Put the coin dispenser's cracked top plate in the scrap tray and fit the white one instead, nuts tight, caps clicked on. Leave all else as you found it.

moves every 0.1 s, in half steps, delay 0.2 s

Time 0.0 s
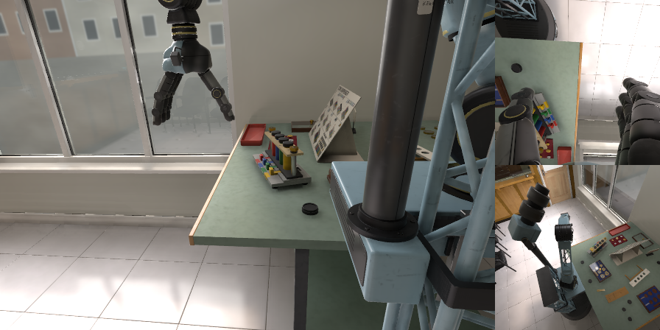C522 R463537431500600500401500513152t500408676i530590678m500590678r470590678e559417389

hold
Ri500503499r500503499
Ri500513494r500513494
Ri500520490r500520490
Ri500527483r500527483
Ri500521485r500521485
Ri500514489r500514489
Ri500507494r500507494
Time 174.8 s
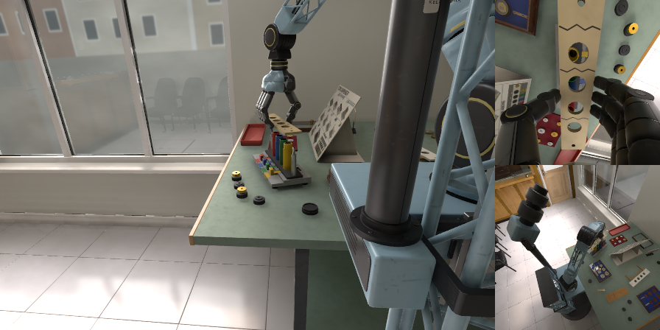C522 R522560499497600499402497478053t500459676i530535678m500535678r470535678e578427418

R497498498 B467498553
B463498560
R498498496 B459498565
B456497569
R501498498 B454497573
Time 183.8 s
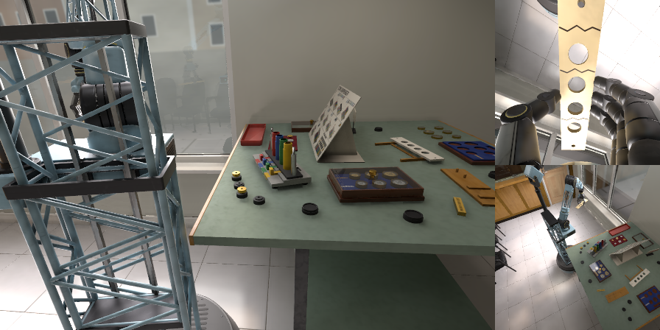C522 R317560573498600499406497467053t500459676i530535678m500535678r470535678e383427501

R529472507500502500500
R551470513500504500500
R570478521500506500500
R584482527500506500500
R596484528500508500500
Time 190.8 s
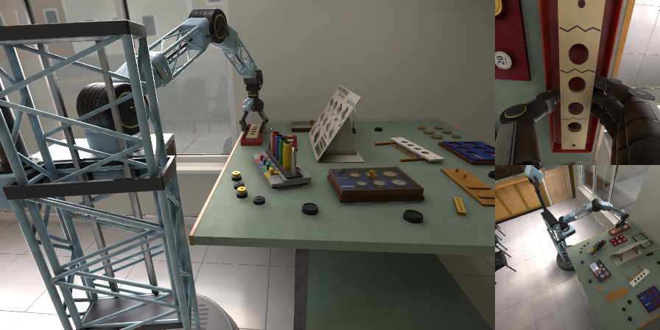C522 R505601628497600500401497511056t500457676i530537678m500537678r470537678e465477535

R497460501t500493500i500508500m500508500r500509500
R498438499i500509500m500509500r500509500
R500426500t500496500
R502410501500502500500
R503398499e482460484
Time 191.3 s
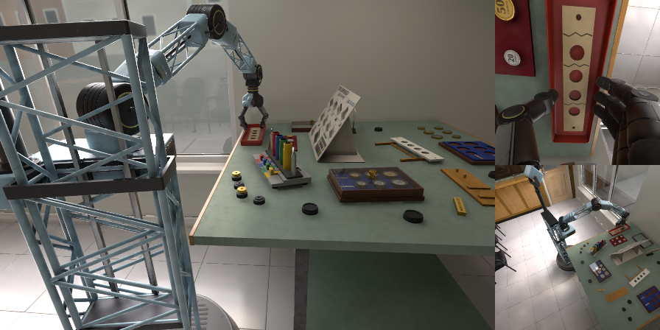C522 R504590629497600500401497511069t500452676i530544678m500544678r470545678e463470532

R503392499
R501392503
R501394503498502499500
R500394500
R497396498499502502500
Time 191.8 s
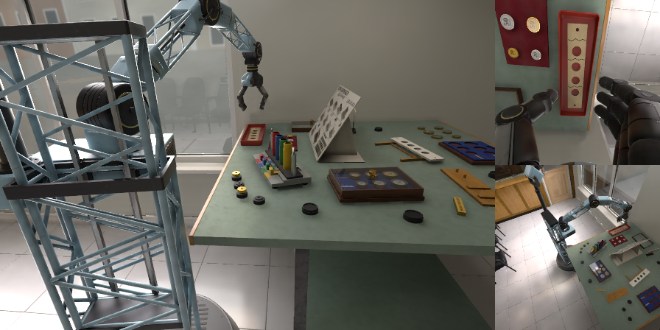C522 R505562629497600501401497512071t500451676i530546678m500546678r470546678e459460527

R498402499499502502500
R500416500
R497432501
R499450502
R502466501500502500500
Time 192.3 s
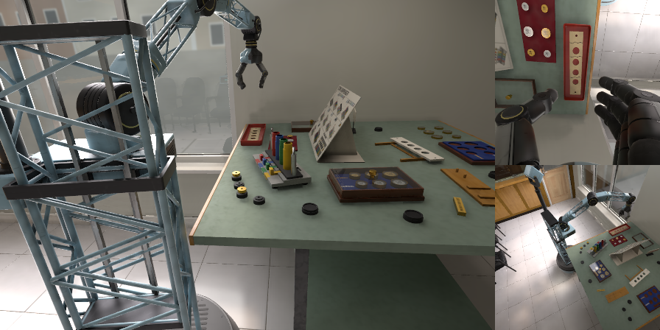C522 R505536629497600500401497513071t500451676i530546678m500546678r470546678e457455524

R500484500
hold
hold
R500500500
B499500500
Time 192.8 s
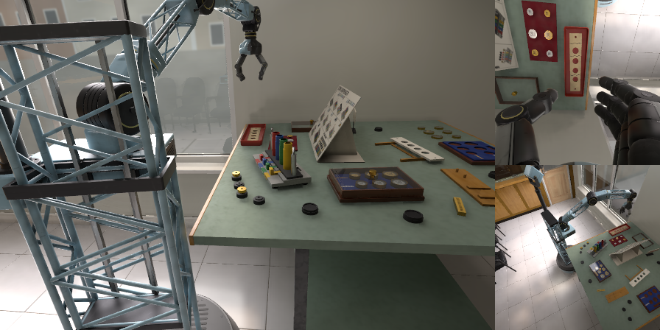C522 R504530629497600500401497514071t500451676i530546678m500546678r470546678e457454524

B490500500
B476500500
B462500499
B455500498
B458500498
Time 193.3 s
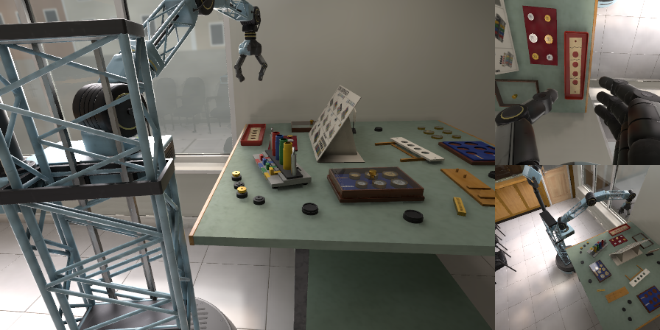C522 R504530620497600500401497514071t500451676i530546678m500546678r470546678e457455514

B468500499
B483500500
B494500502
B495500507
B490500513
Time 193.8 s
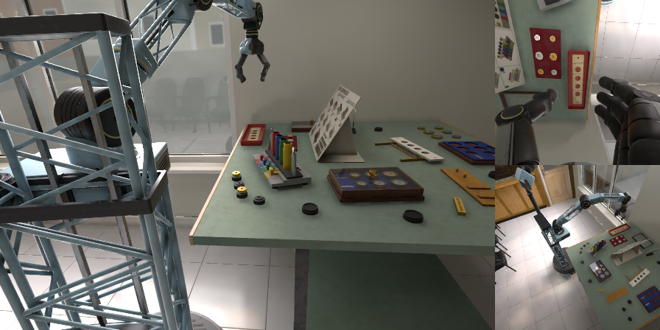C522 R505530606497600500401497514071t500451676i530546678m500546678r470546678e458454500

B485500518
B482500523
R497502501 B478500528
R497500501 B473499534
B468499539
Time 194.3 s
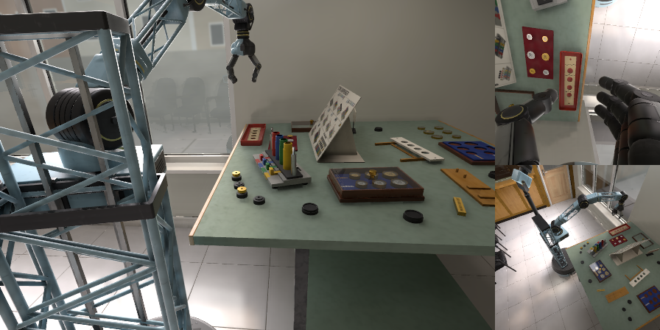C522 R491530603497600500400497507071t500451676i530546678m500546678r470546678e451454495

B465499542
R501500498 B461498547
B458498552
B454498555
R500498500 B451497559
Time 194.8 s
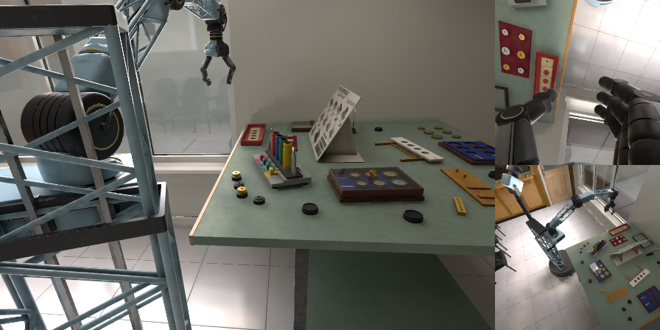C522 R456530594497600499401497490071t500451676i530546678m500546678r470546678e436455481

B448497564
R496498500500498500500 B445497565
B443496568
B441496572
B439496574
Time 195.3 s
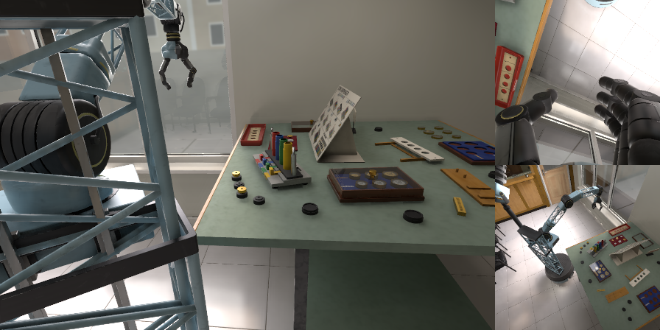C522 R412530571497600499406497465071t500451676i530546678m500546678r470546678e420455456

B437496576
B435495578
B435495579
B434495579
B434495579
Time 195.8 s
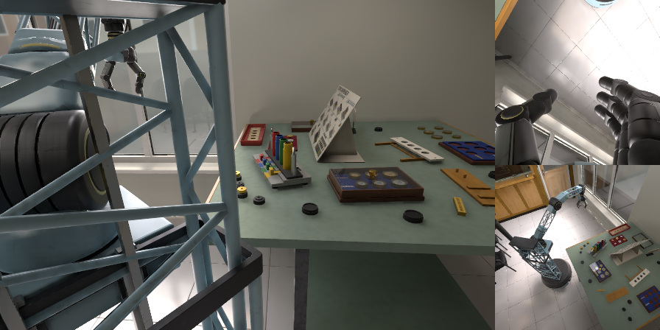C522 R367530530498600498421497439071t500451676i530546678m500546678r470546678e409455422

R501500498 B434495580
B434495579
B434495579
B435495578
B436495577
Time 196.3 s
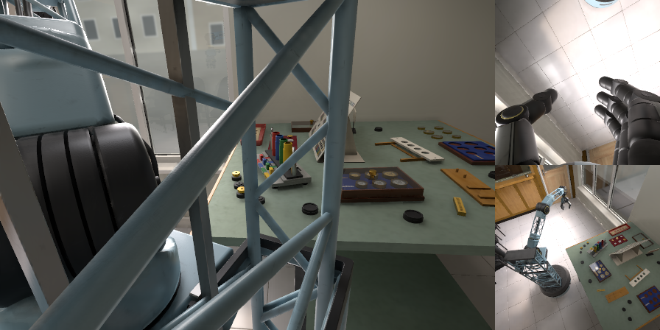C522 R337530475499600497443497418071t500451676i530546678m500546678r470546678e409455385

B438495575
B440495572
B441495569
R501500503 B443496566
B446496563
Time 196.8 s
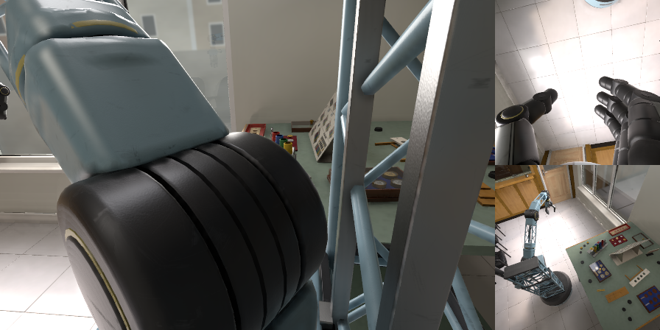C522 R324530417500600497468497405071t500451676i530546678m500546678r470546678e419455352

B449496561
B452496557
R502500501 B456497551
B459497546
B462498542
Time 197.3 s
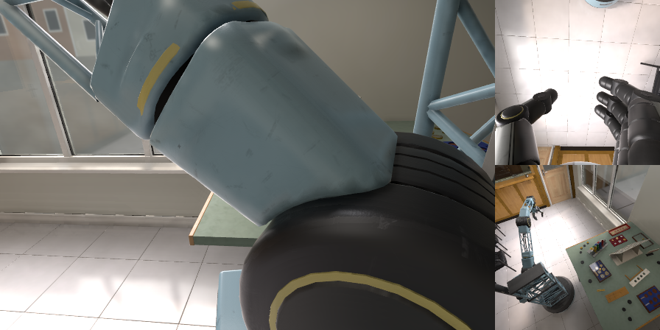C522 R326530369500600497491497400071t500451676i530546678m500546678r470546678e433455327

B466498537
R501498503 B471498532
B475499527
R499500502 B479499520
B483499516
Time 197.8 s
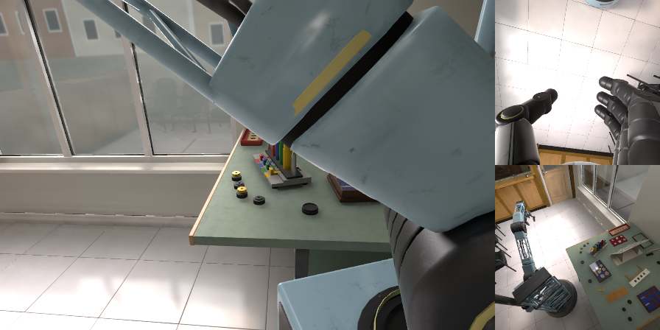C522 R334530339500600497507497400071t500451676i530546678m500546678r470546678e446455314

R501502503500502500500 B487499513
B491499509
hold
B497499497
B492499490
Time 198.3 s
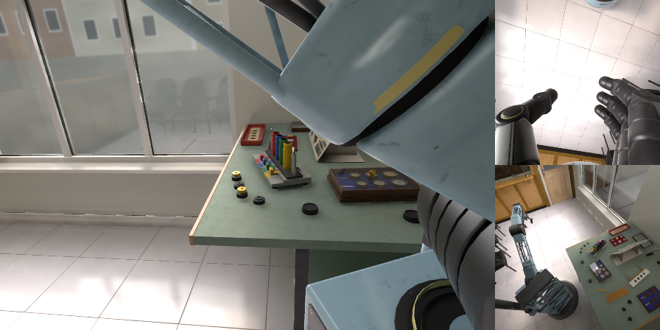C522 R338530332500600497510497401071t500451676i530546678m500546678r470546678e451454311

B485500478
R505496503 B478500462
R502500508 B471501450
B466502438
R504496505 B461503429
